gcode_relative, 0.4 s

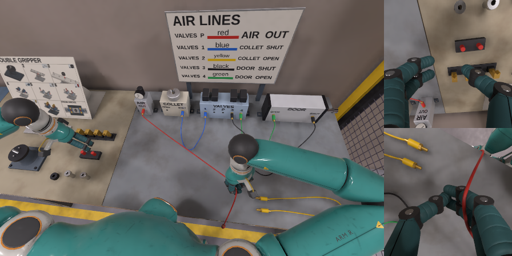R 275 -254 88, -14 -8 -99, -47 88 0, 0, tips 0 -4 144, 12 2 146, -12 2 146. L 348 321 164, 10 -1 -99, 16 99 1, 40, tips 0 29 145, 12 -28 147, -12 -28 146. Base. Camera 106 -171 732, 51 14 -85, 13 -99 -8

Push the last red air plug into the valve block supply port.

T1 G91 G1 X-0.2 Y1.5 Z10.6
T2 G91 G1 X0.0 Y0.0 Z0.0 A0.0 B0.0 C0.0 S39.7
